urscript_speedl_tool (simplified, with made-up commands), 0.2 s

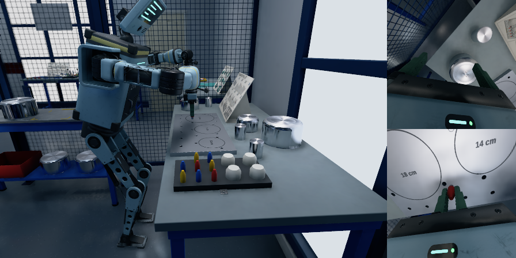R -12 326 1147, 1 100 -1, 6 -1 -100, 16. L -19 218 1676, 14 99 10, 55 0 -83, 110. Base. Camera 406, 0 34 94, 100 1 0

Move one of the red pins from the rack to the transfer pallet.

right: speedl(in_tool([0.029, -0.233, 0.005, 0.00, 0.00, 0.00]), a=5)
right: rq_move(255)
left: speedl(in_tool([0.000, 0.000, 0.000, 0.00, 0.00, 0.00]), a=5)
left: rq_move(0)
set_base([0.000, 0.000, 0.00])
